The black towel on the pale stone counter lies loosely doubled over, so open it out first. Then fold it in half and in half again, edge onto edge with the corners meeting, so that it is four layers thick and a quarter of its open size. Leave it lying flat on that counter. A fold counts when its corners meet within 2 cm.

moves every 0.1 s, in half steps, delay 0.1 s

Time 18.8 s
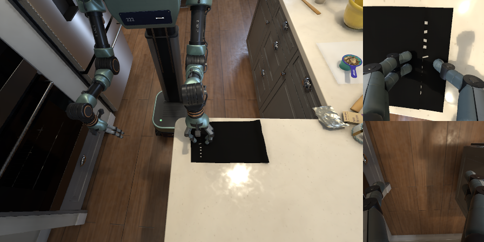C562 R386690335500600500600500493126t500425646i512574647m488574647e391644414 L506663313510594468401512503035t500525645i512473646m488473646e505642403

L478502501
L478502501t500506501
L479502503t500507501
L479502503
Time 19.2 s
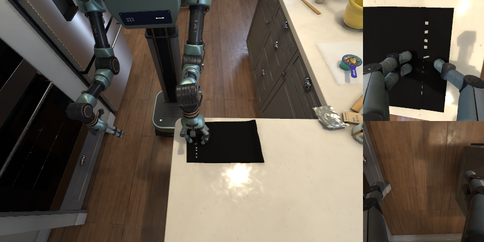C562 R386690335500600501600500493126t500425646i512574647m488574647e391644414 L502663312510594468401512503037t500526645i512473646m488473646e501642403

L479502503
L480502502t500505502
L484502500
L487502501
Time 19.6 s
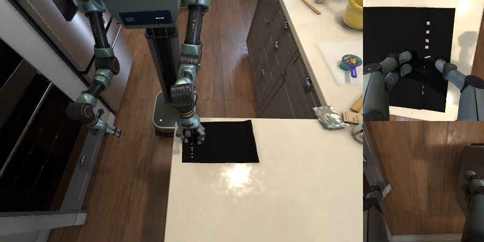C562 R386690335500600501600500493126t500425646i512574647m488574647e391644414 L498663313510594468401512503039t500529645i512473646m488473646e497641404

L492502502
hold
hold
L502494503503500501500
